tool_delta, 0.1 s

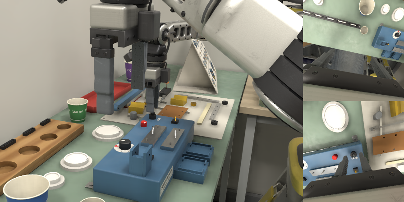R 17 342 969, 0 100 0, 31 0 95, 34. L -34 149 477, 0 100 0, 31 0 95, 110. Base. Camera 1261, 1 32 95, 100 -4 0

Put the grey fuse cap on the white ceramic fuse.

R507507478500500500508 L500500500 B500500500
